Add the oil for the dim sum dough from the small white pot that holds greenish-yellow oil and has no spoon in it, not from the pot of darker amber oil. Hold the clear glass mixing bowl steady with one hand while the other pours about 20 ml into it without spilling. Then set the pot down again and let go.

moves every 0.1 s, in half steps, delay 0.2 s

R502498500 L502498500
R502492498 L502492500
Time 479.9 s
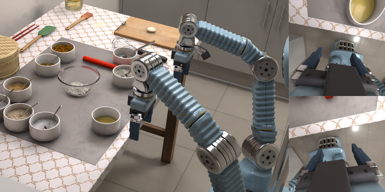C534 R559745644500600500540500592094e632716632 L519735551500600500539500592094e573718510

R502478498e498482500 L502478500e500482502
R500460498e498464500 L502460498e500464500
R500446500e498452500 L502446498e498452502
R502440500e494452499 L500440498e499452506
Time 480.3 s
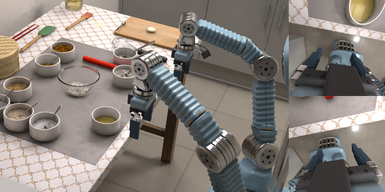C534 R559742644500600500540500592094e632714632 L519732551500600500540500592094e573715510

R502442500e496452498 L500442500e499452508
R502448500e498452500 L502446500e500452504
R502450498e498452500 L502450500e498452500
R502458498e502452500 L502458498e499452494
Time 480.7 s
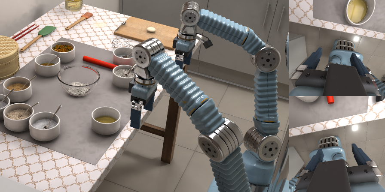C534 R559731644500600500540500592094e632704632 L519721551500600500540500592094e573705511

R502472498e504462500 L502472498e501464492
hold
hold
hold
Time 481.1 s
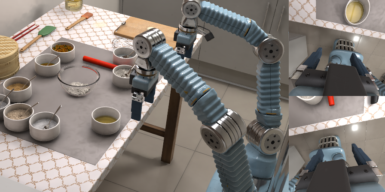C534 R559726644500600500540500592094e632697632 L519716551500600500539500592094e573698509

hold
R498496500500500502496 L500498500500500502494
R478496500500500504500 L489504505504502504500
R452496499501502508492 L477510509505504509485
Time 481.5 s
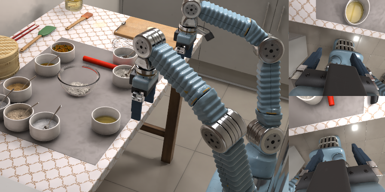C534 R559726644500600500540500592090e632697632 L519716551500600500539500592092e573698510

R418498499503504512500 L460520516509506513500
R394498498502506518492 L449526520510508519489
R381500499502506520500 L445528520514510522500
R377498498501506524490 L447528520513510524489
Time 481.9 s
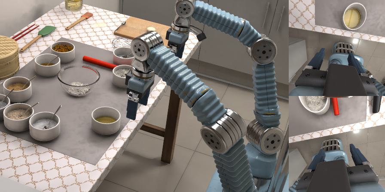C534 R545726644493600501541502591074e622698630 L512720554492600505543499590066e573698509

R377500498503506527500 L451528521513510524500
R377500500503506527489 L453526521513510524488
R375502500503508528500 L456524519513510524500
R373502500503508530487 L458524519513508524500
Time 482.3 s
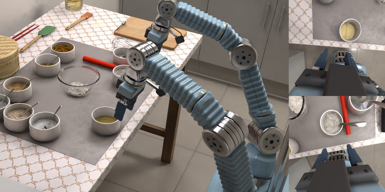C534 R522726644478597503544508589053e605704627 L502726558478597514549498587043e575698505

R375504502504510535500 L464522520513508524500
R375506502504510539500 L466522518514510522500
R385508503503510541500 L470522517514510522500
R395508504503510541500 L472520515514510522503
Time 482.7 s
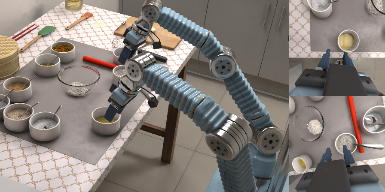C534 R498728644459591506547515587040e590713625 L494731562466591524555499584043e576698502

R417508505504510539500 L476516513512508521500
R441506505502508532500 L483514510510506517495
R463506504502506522500 L489512509507504511500
R473508503500502514500 L491512509503502506500
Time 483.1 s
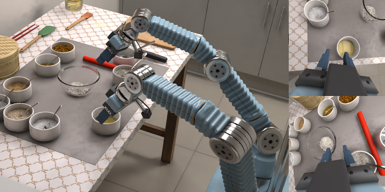C534 R481730645439579511548525584040e589714625 L489735565456584532559500580040e579698499

R484508502 L493508505
hold
hold
hold
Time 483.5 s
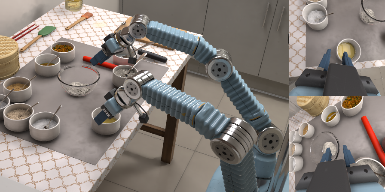C534 R477732646435575512547528584040e590713625 L488738566454582534560500580040e579698498

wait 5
R504494500 L504494500
hold
R504494498
hold
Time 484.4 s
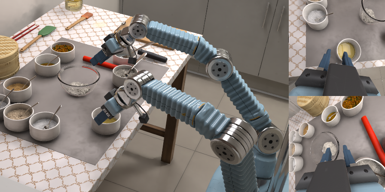C534 R477732646435575512547528584040e590713625 L488737566454582534560500580040e579698498

L502496500
hold
R502500504500502500503 L500500504500500500503
R497508508 L495508509
R489520511500500500494 L488520515500500500494
R477530509 L482532516
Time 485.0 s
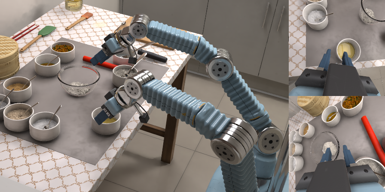C534 R477732646435575512548528583040e590713625 L488737566454582534560500580043e578698499

R471532507500500502491 L480536516502500500494
R473530505 L482534514
R479522506 L487524513
R485516504 L491516511
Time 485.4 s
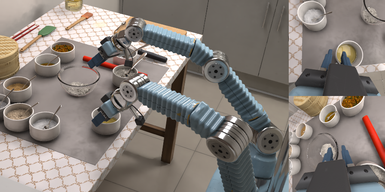C534 R472738647435575512548528583031e586717626 L484744569455582534560500580031e575699502

R490510501 L495510508
hold
L502498500500500502503
hold
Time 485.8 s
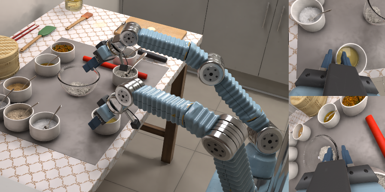C534 R469741648435575512548528583031e583719626 L482748571454582535560500580031e573699503

R504498500500500500469 L502498500500500500466
hold
R502496500
R502496500
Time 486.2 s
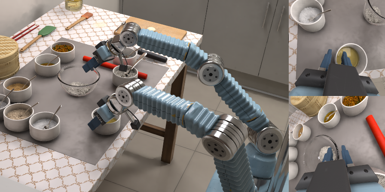C534 R469742648435575512548528583023e583719626 L482748571454582535560500580027e573699503

hold
hold
R502496500502500500500
hold
hold
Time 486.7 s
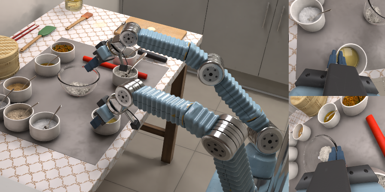C534 R469741648435575512547528583006e583719626 L482748571454582535560500580010e573699503

hold
L502482500
L500468502
L495446511
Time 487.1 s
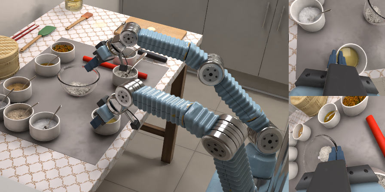C534 R469741648435575512547528584006e583719626 L482747571454582534560500580010e573699503

L490434521502502500500
L479424540502506500500
L468424555502510500500
R502498502 L456430570501514508500
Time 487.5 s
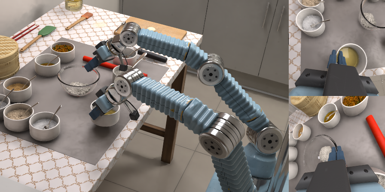C534 R469741648435575512547528584006e583719626 L480736575455582535561500579010e570700507

L451438575500518518500
L451448577499518528500
L451454577500518532500
L451460579502518532500
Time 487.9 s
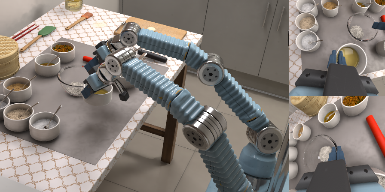C534 R469741648435575512547528584006e583719626 L470725588452578539569506572010e560704520

L451466577502518532500
L451474577502516534500
L453478577504516535500
L455482577506514535500
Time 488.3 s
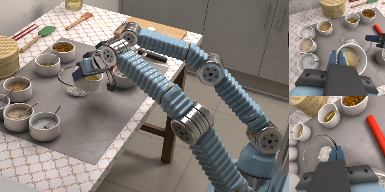C534 R469741648435575512547528584006e583719626 L460719603441567546574522563010e554710531

L455488575506512535500
L462494566506510533500
L470496555505506527500
L479498540504504521500
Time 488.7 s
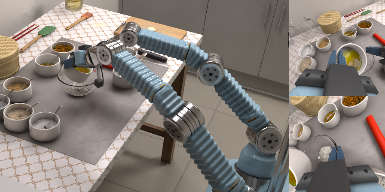C534 R469741648435575512547528584006e583719626 L452718618433552553573536558010e550715539

L486500531504502515500
L492498513
L498498504502500504500
hold
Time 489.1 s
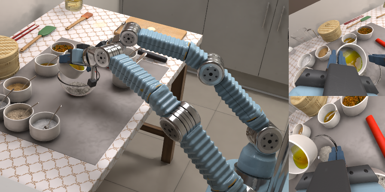C534 R469741648435575512547528584006e583719626 L448719624429543555570542558010e548718543

hold
L504494498
hold
hold
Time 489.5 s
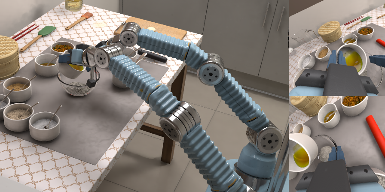C534 R469741648435575512547528584006e583719626 L448719624428543555570543557009e549718543

hold
L502496496
hold
hold
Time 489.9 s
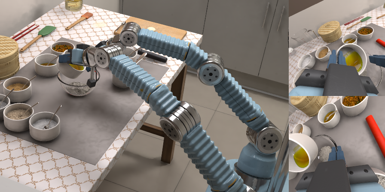C534 R469741648435575512547528584006e583719626 L448719624428543555570543558009e549718543

hold
hold
hold
hold
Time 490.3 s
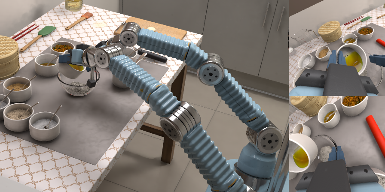C534 R469741648435575512547528584006e583719626 L448719624428543555570543558009e549718542

hold
hold
L500492502503500508500
L499490506504500515500
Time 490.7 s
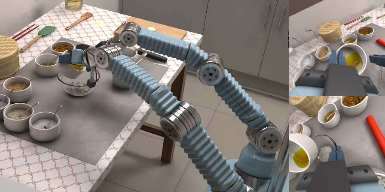C534 R469741648435575512547528584006e583719626 L448719624428543555570543558009e549718542

L503486506505500523500
L508482503505500527500
L512478499505500529500
L514480498505500527500
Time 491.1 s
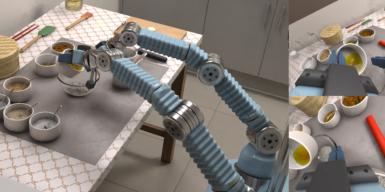C534 R469741648435575512547528584006e583719626 L448717625423531556563550559010e552714540

L516482500503500525500
L514484498504500521500
L512486497502500516500
L508488497503500512500
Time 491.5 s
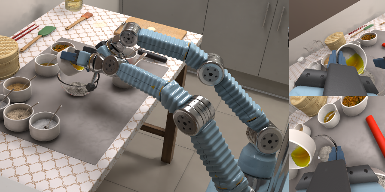C534 R469741648435575512547528583006e583719626 L450714625419517556554559560010e560709541

L508490499501500510500
L504492498501500506500
L504494498
hold
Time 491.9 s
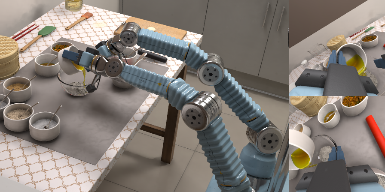C534 R469741648435575512547528583006e583719626 L451713624418511557550562561010e565708545

hold
hold
hold
hold
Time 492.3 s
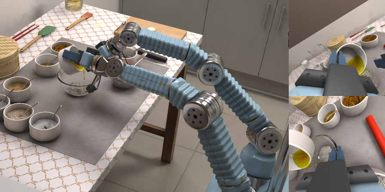C534 R469741648435575512547528584006e583719626 L451713624418511557550562561010e565708545

hold
hold
hold
hold
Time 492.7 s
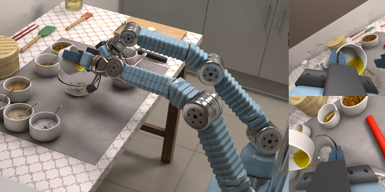C534 R469741648435575512547528583006e583719626 L451713624418511557550562561010e565708545

L498502502501500494500
L494506501500500486500
L488510501497500475500
L488510499495500469500
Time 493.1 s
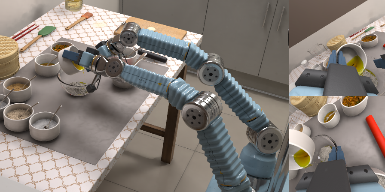C534 R469741648435575512547528583006e583719626 L450714625419515556553560560009e562708543

L488514497496500465500
L492514497496500465500
L498510496497500470500
L503504494498502478500
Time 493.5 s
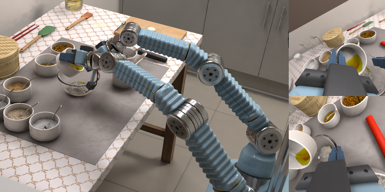C534 R469741648435575512547528584006e583719626 L448717625423532555563551559009e553713539

L505500494499502488500
hold
hold
hold
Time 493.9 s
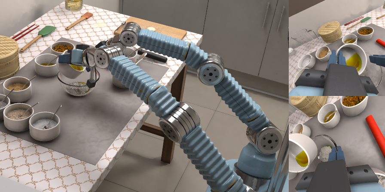C534 R469741648435575512547528584006e583719626 L448719624429543555570543557010e548718542

hold
hold
L502496500
hold
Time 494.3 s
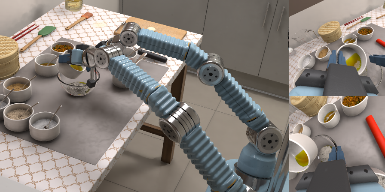C534 R469741648435575512547528584006e583719626 L448719624428543555570543557010e548718542

hold
hold
hold
hold
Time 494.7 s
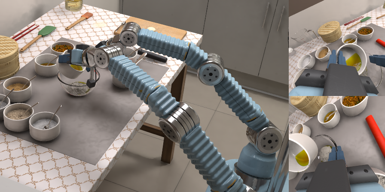C534 R469741648435575512547528584006e583719626 L448719624428543555570543557010e548718542

hold
hold
hold
hold
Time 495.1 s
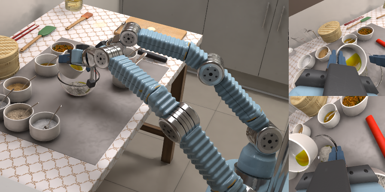C534 R469741648435575512547528584006e583719626 L448719624428543555570543557010e548718542

hold
hold
hold
hold
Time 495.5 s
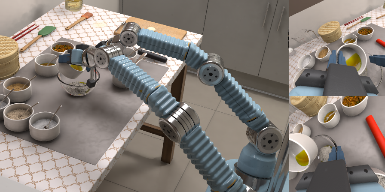C534 R469741648435575512547528584006e583719626 L448719624428543555570543557010e548718542

hold
hold
hold
hold
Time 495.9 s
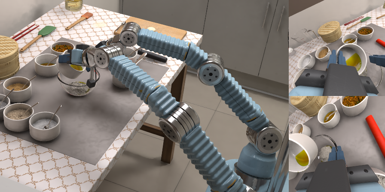C534 R469741648435575512547528584006e583719626 L448719624428543555570543557010e548718542

L512492485499498492500
L524490468498498484500
L537488444497494475500
L546492427496492467500
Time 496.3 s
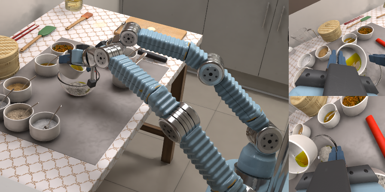C534 R469741648435575512547528584006e583719626 L449718621430547554571540558009e548717541

L552498415496488463500
L554506414498486462500
L556514412498484462500
L558518412498482464500
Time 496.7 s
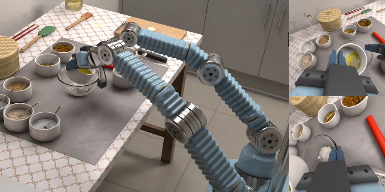C534 R469741648435575512547528584006e583719626 L458718607439562548574525562009e553711532

L558526414498480464500
L558534414500480464500
L560542416502480466500
L558548416501480472500
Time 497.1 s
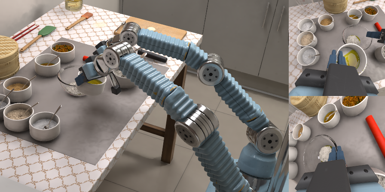C534 R469741648435575512547528584006e583719626 L469724591449576541570509571009e559705521

L555558422500482482500
L548566429501486490500
L536566448500490496500
L524560464
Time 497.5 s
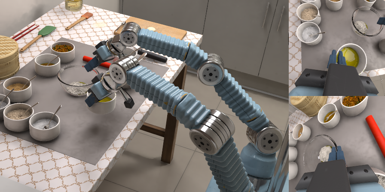C534 R469741648435575512547528583006e583719626 L479735576455581536562500578009e569700507

L514548481498498500500
L509534491
L506522497
L504512498
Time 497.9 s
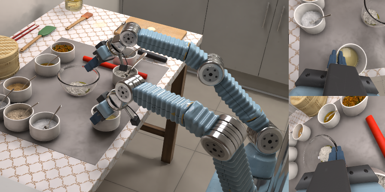C534 R469741648435575512547528583006e583719626 L482746571454582535560500580010e573699503

L502504500
hold
hold
L502498500
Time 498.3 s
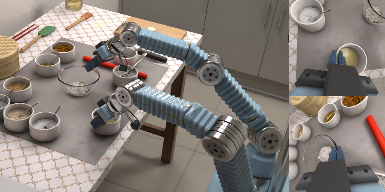C534 R469741648435575512547528584006e583719626 L482748571454582535560499580009e573699502

hold
hold
hold
hold
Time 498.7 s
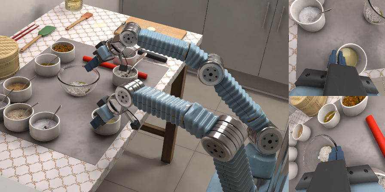C534 R469741648435575512547528583006e583719626 L482748571454582535560499580009e573699502

hold
R502498498500500500530 L502500500498500500527
hold
R502496500 L502498500500500502500
